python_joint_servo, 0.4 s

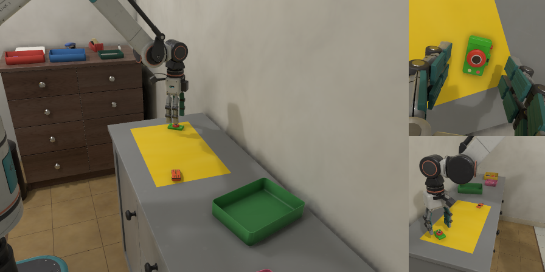R joints -11 55 139 0 90 47, 717 128 60, 0 0 -100, 60 80 0, 70. Torso joints 115. Camera 314 -1028 580, 37 81 -45, 92 -40 4
arm.servo_j([-0.183, 0.955, 2.419, 0.002, 1.564, 0.825])
arm.gripper.move(0.070)
torso.move(0.115)

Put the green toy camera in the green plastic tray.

arm.servo_j([-0.186, 1.012, 2.464, 0.002, 1.564, 0.827])
